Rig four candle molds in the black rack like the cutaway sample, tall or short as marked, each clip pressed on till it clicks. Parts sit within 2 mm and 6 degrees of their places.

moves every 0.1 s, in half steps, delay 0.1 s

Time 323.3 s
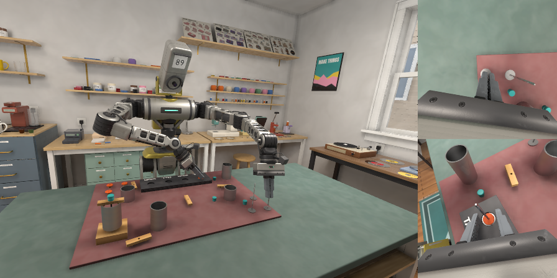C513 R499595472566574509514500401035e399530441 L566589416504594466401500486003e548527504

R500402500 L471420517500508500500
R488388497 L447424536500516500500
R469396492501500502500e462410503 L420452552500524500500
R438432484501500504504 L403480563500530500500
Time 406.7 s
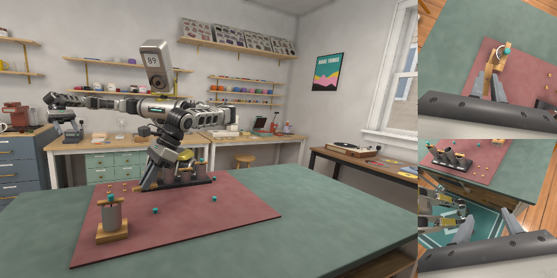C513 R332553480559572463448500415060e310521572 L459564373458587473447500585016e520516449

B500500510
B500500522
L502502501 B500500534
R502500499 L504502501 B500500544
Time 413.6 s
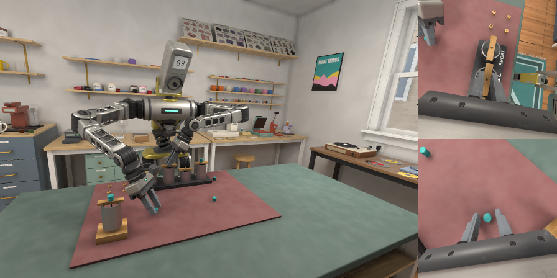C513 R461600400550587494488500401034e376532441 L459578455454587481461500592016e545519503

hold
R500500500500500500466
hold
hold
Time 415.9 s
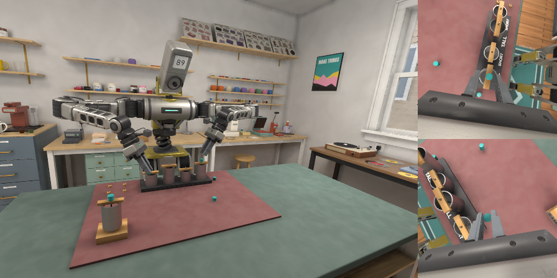C513 R444577434550587503507500400016e348519454 L504568472453586480461501592032e568518544

R462502573502488501500 L577572528
R477504550502492501500 L547588517
R486502529500494500500 L523582508502500499505
R492502516 L510560503
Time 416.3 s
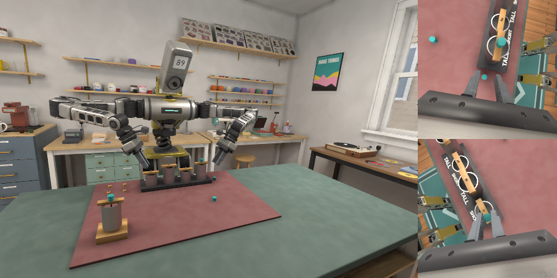C513 R438577445550587506513500401016e342520459 L515583476453586480461500592032e569523552

L502534501
R499500504 L500518500498500499497
L500510500
R500500500 L500504500
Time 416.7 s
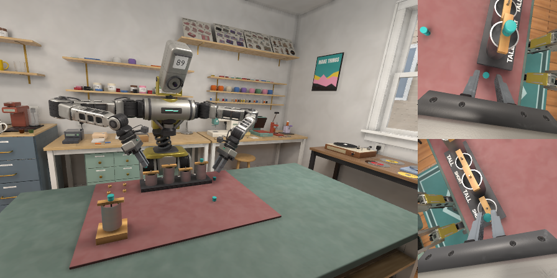C513 R438577447550587507514500401016e341520460 L516590476454586480461500592034e569526551

hold
hold
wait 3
R518506503
R531510506
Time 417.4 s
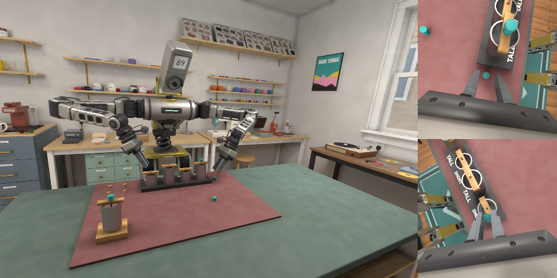C513 R438577447550587507514500401016e341520460 L515590476454586480461500592034e569526551

R530510506
R518508503
R508510502
R502512501
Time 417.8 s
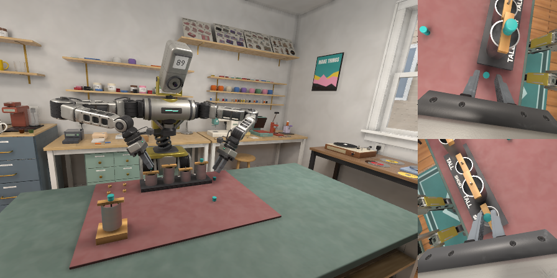C513 R443579448550587507514500401016e345521456 L515590476454586480461500592034e569526551

R500514500
R500516500
R500514500
R500510500 L500502500
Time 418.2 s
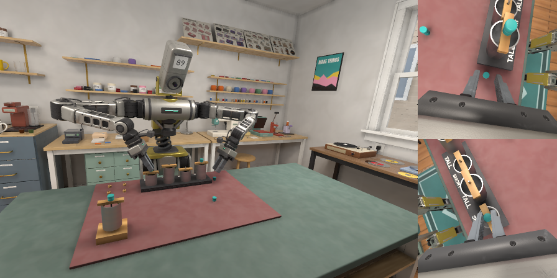C513 R443582448550586507514500401016e346522456 L515590476454586480461500592034e569526551

R500510500 L496516499
L491530496
R500506500 L491538496
R500500500 L493538496502498499500
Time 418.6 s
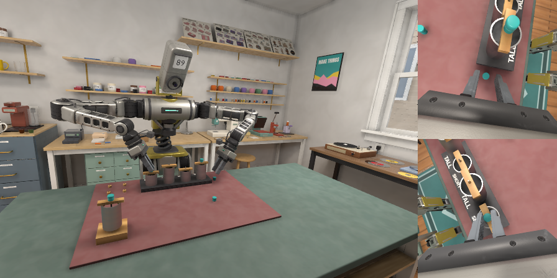C513 R443582448550586506514499401016e346522456 L514593476454586480461500592034e569527550

R500498500 L497530497
R500496500 L498520499500500500500
R500498500 L500512500
R500502500 L500508500
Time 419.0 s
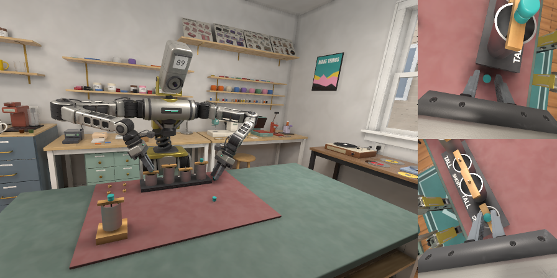C513 R443582448550587507514500401016e346522456 L513600475454587481461500592034e568530548

hold
hold
hold
L500500500500500500467
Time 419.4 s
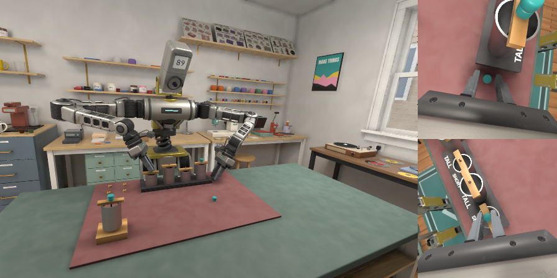C513 R443582448550586507514500401016e346522456 L514601475454587481461500592034e568530548

hold
hold
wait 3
R500502500502500501515
R500502500502500501513
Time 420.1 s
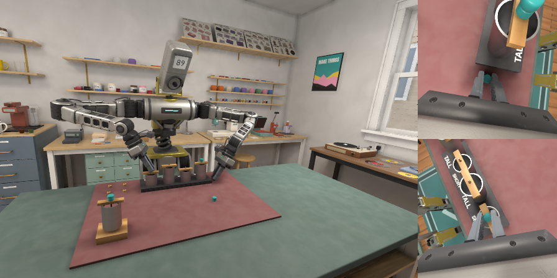C513 R443582448550586507514500401016e346522456 L514601475454587481461500592016e568530548

hold
hold
R500488500 L500490500
R501466498 L500472500
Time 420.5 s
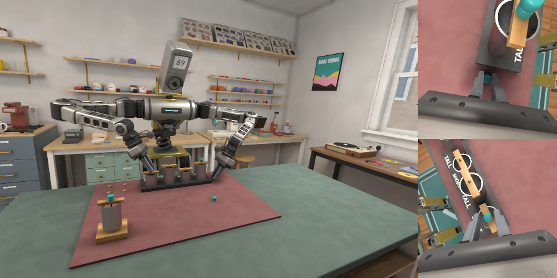C513 R443582448550587507514501401029e346522456 L514601475454587481461500592016e568530548

R520450493e515476489 L500444500
R556448482 L498414499e504464509
R588460471500500500505 L492398498
R609480464 L481392493
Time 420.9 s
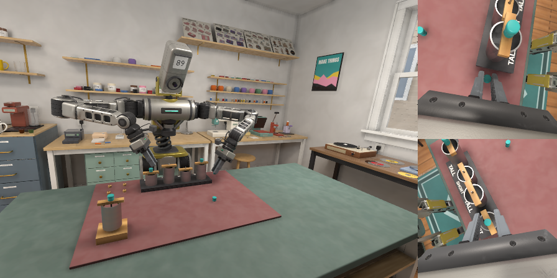C513 R448573446550587507514500401029e350518452 L513589475454587480461500592016e569526549

R617496462500500500503 L460402486
R622500462 L433420478
R622502462498500499504 L411452470
R622506462 L397484467e477480413
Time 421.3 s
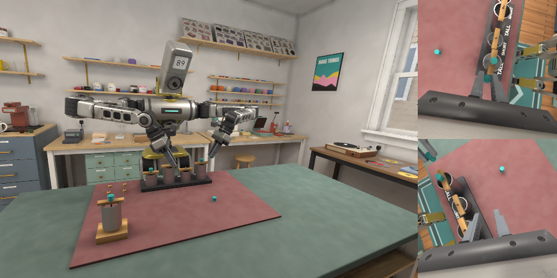C513 R473571439549587508514501401032e374517442 L505569472454587480461500592016e568519544

R618518461 L403514468e471488414
R613534461 L422538473
R602554467 L449546482
R586570473 L477540492
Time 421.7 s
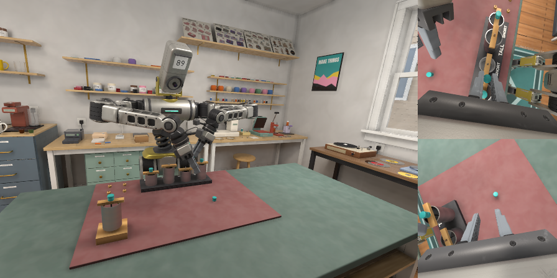C513 R500576430549587508514501401033e406522440 L484571466454587481461500592016e561517524

R561570479 L495528497
R537556487 L501518498
R517536490 L500510500
R508522494
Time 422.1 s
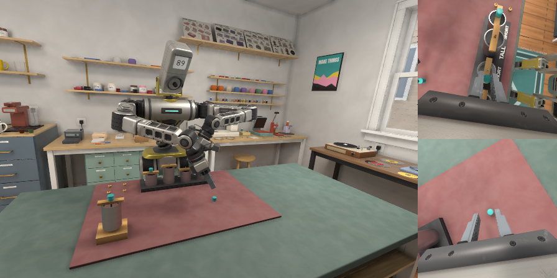C513 R512587427549587508514501401033e416529443 L482576465454587481461500592016e561519523

R503512497
hold
hold
hold
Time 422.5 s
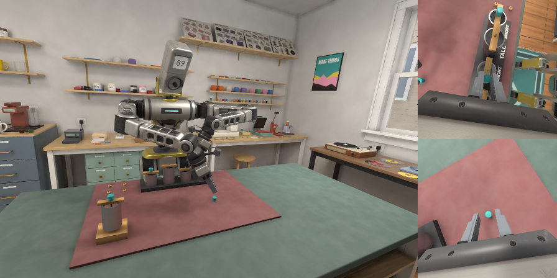C513 R513590426549587507514500401033e418531444 L482577465454587481461500592016e561519523

L487504495
L474510489
L474510489
L483508494
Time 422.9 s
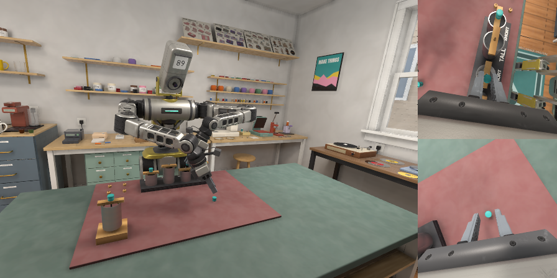C513 R513590426549587507514500401033e418531444 L479578463454587481461500592016e559520521

L492508498
L498512499
L500516500
L500516500
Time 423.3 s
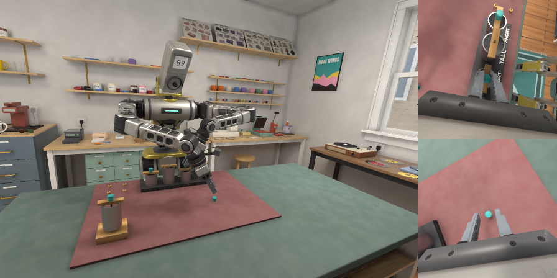C513 R513590426549587507514500401033e418531444 L478580463454587481461500592016e558521519

L500514500
L500510500
L500510500
R502504501
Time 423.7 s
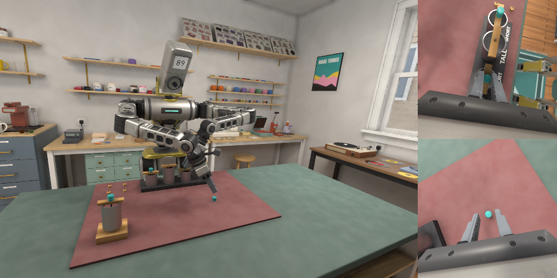C513 R513590426550587507514500401033e418531444 L477582463454587480461500592016e558522518

R506522502 L502504501
R510542503 L502500501
R510546503 L500498500
R506536502 L500496500
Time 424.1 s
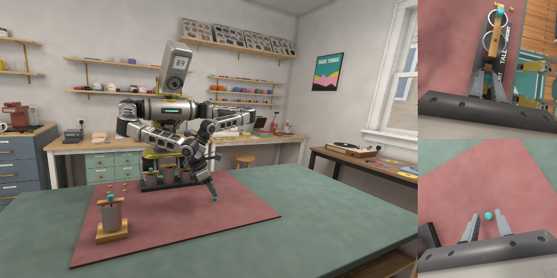C513 R514596426549587507514500401033e419533445 L478582463454587481461500592016e558522519

R502524501 L500498500
R502514499 L500502500
hold
R500502500
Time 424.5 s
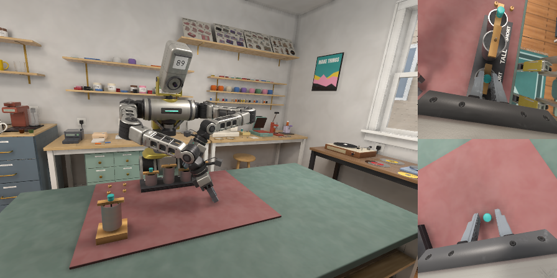C513 R515601426549587507514500401033e421537446 L478582463454587481461500592016e558522518

hold
R498500499500500500467
hold
R500500500
hold
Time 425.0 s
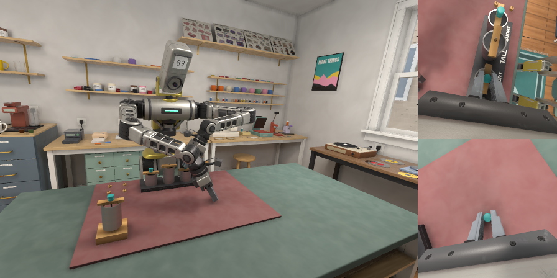C513 R515601426550587507514500401016e421537446 L478582463454587481461500592016e558522518

hold
hold
L500500500500500500514
hold
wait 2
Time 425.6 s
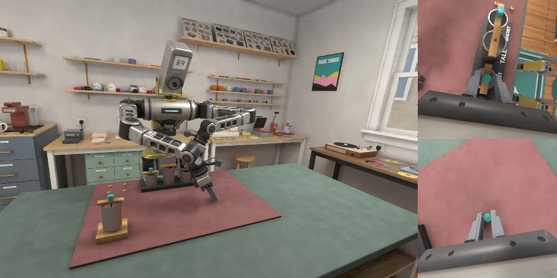C513 R515601426550587507514500401016e421537446 L478582463454587481461500592030e558522519

R500488500 L500490500
R500466500 L500472500
R498434499 L504444501
R495402503e485440486 L510414503e505456514
R481386509e468428481 L527402507499498504504e514456533
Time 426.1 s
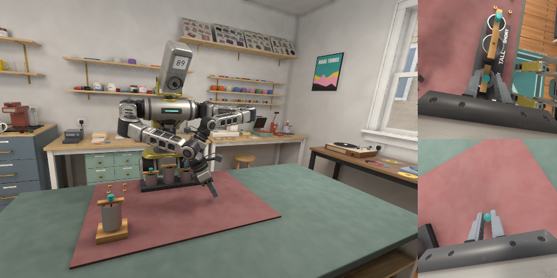C513 R515593426550587507514500401016e420533445 L478576463454587480461500592030e558519519

R458388520 L550406513498496506500
R433412534 L577428522496492509507
R410440545 L595452525495492511500
R393470553 L606476528495492511506
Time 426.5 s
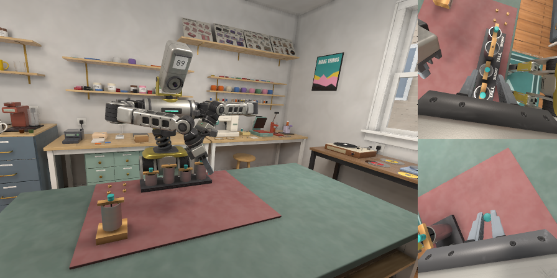C513 R504570431550587506514499401016e402516440 L491556466451584476457500590041e566514537

R384490556 L610492529495490511500
R382500556 L610498531495490511506
R384502556 L610500529495490513500
R386506555 L606498528493492511505
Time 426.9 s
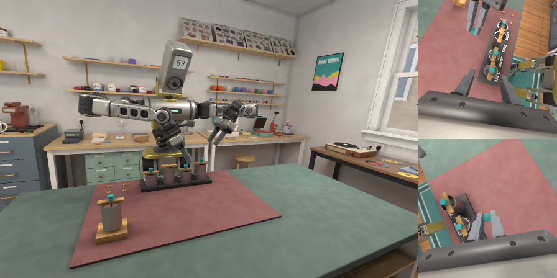C513 R483567442550586506514499401016e383514440 L511553472446579470451500587053e569518554

R393512553e394502532 L597500525494492509500
R412514543e419500533 L577500520496494507500
R440516530 L552500514498496506500
R467514516 L531500506499498502500
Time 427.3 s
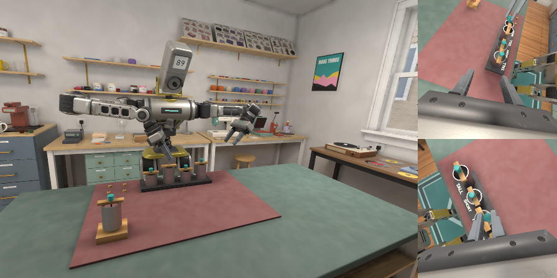C513 R461568452550586506514500401016e362514446 L531553477442573463447500585058e568521569

R483512508 L516500502500498500500
R491506504 L508500502500498500505
hold
hold
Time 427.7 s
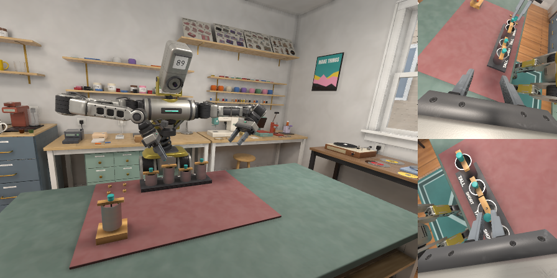C513 R456570455550587507514500401016e357515448 L536553478442572462445500584062e568521571

L500500500500500500497
hold
hold
hold
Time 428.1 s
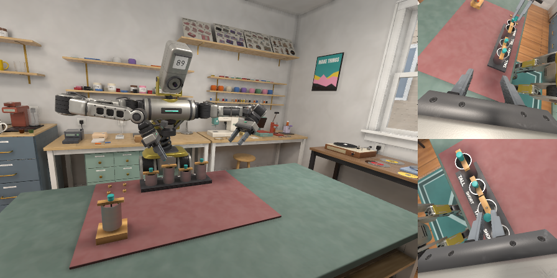C513 R456570455549587507514500401016e357515449 L536553478442572462445500584060e568521571

R518506503
R531512506
R530512506
R520508503
